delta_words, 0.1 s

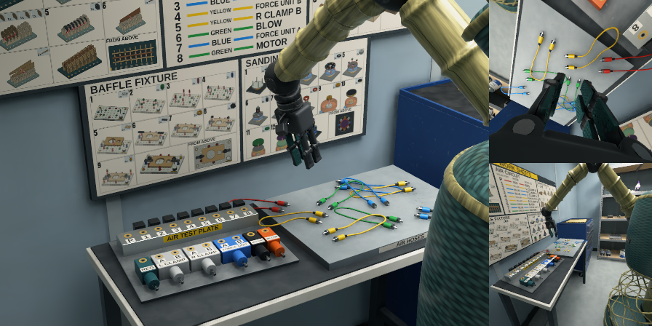R 145 729 1665, 27 96 10, -67 11 74, 31. Base. Camera 931, -1 41 91, 100 2 0

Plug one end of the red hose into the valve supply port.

R left 6 down 5 away 8 tipaway 3 cw 9 B500500500
